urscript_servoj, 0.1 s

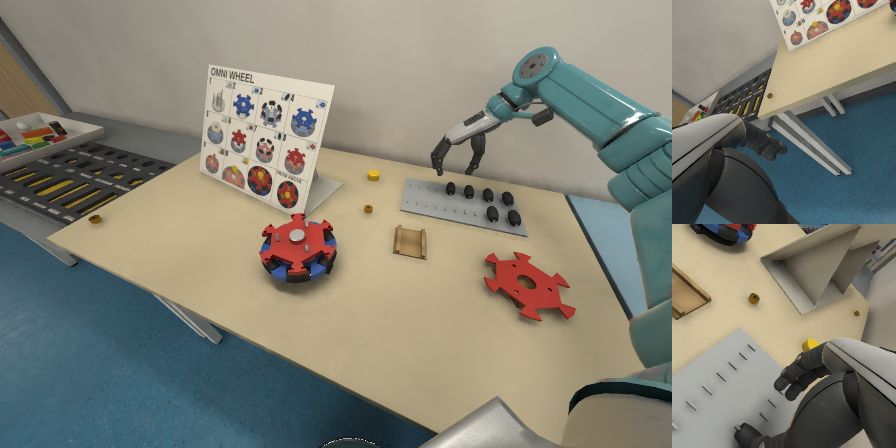R joints 104 67 -73 60 108 -88 -57, 552 -504 84, -9 -9 -99, 62 77 -12, 50, tips 15 16 125, 24 80 126, 6 81 126. L joints -5 65 79 131 99 -112 13, 314 440 173, 0 0 -100, -99 17 0, 96, tips 15 13 123, 24 -101 126, 6 -106 125. Torso joints 178. Base. Head -23 44. Camera 202 -32 383, 66 -27 -70, -38 -92 0
servoj([1.8092, 1.1741, -1.2816, 1.0396, 1.8767, -1.5373, -0.9971]) # right
rq_move(122) # right
set_thumb([0.015, 0.016, 0.125]) # right
set_index([0.024, 0.080, 0.126]) # right
set_middle([0.006, 0.081, 0.126]) # right
servoj([-0.0908, 1.1399, 1.3799, 2.2925, 1.7286, -1.9552, 0.2290]) # left
rq_move(0) # left
set_thumb([0.015, 0.013, 0.123]) # left
set_index([0.024, -0.101, 0.126]) # left
set_middle([0.006, -0.106, 0.125]) # left
set_torso([0.178])
set_base([0.000, 0.000, 0.0000])
set_head([-0.3935, 0.7733])

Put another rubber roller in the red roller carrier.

servoj([1.7952, 1.1527, -1.2863, 0.9816, 1.8490, -1.5078, -1.0077]) # right
rq_move(135) # right
set_thumb([0.015, 0.014, 0.125]) # right
set_index([0.024, 0.079, 0.126]) # right
set_middle([0.006, 0.079, 0.126]) # right
set_index([0.024, -0.106, 0.124]) # left
set_base([0.000, 0.000, -0.0005])
set_head([-0.3907, 0.7734])
